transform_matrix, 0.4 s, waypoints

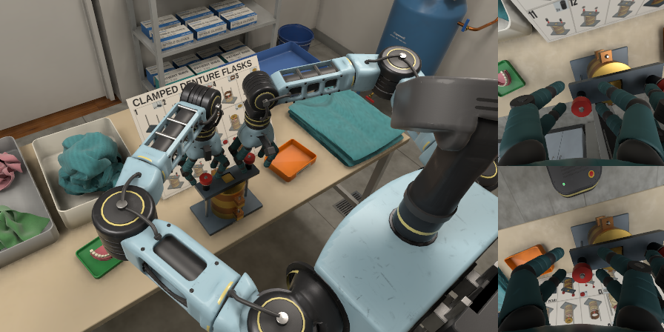R 470 -62 181, 0 0 -100, 27 96 0, 46, tips 19 -31 131, 19 31 131, -19 31 131, -19 -31 131. L 511 63 181, 0 0 -100, -30 -95 0, 46, tips 19 31 131, 19 -31 131, -19 -31 131, -19 31 131. Base. Camera -21 401 900, 50 -46 -74, -62 -78 7
right matrix: -0.963 0.269 0.001 0.470 0.269 0.963 -0.003 -0.062 -0.002 -0.002 -1.000 0.181; gripper: 0.046; thumb: 0.019 -0.031 0.131; index: 0.019 0.031 0.131; middle: -0.019 0.031 0.131; ring: -0.019 -0.031 0.131
left matrix: 0.955 -0.297 -0.001 0.511 -0.297 -0.955 -0.004 0.063 0.000 0.004 -1.000 0.181; gripper: 0.046; thumb: 0.019 0.031 0.131; index: 0.019 -0.031 0.131; middle: -0.019 -0.031 0.131; ring: -0.019 0.031 0.131
base: 0.000 0.000 0.000

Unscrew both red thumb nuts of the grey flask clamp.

right matrix: -0.978 0.208 0.000 0.470 0.208 0.978 -0.002 -0.062 0.000 -0.002 -1.000 0.180; gripper: 0.015; thumb: 0.019 -0.014 0.131; index: 0.019 0.014 0.131; middle: -0.019 0.014 0.131; ring: -0.019 -0.014 0.131
left matrix: 0.971 -0.240 -0.003 0.511 -0.240 -0.971 -0.004 0.062 -0.002 0.004 -1.000 0.180; gripper: 0.015; thumb: 0.019 0.014 0.131; index: 0.019 -0.014 0.131; middle: -0.019 -0.014 0.131; ring: -0.019 0.014 0.131
